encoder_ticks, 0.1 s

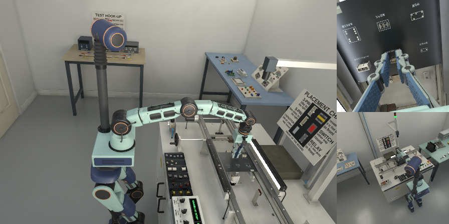R joints -1 68 -7 36 9 77 -94, 723 -4 127, 0 3 -100, -100 0 0, 14. Torso joints 378. Base. Camera 118 -1007 1066, 13 84 -53, 99 -10 9
2035,2822,1963,2456,2151,2922,979,14,378,0,0,2048

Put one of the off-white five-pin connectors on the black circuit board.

2036,2815,1963,2470,2151,2914,977,9,378,0,0,2048
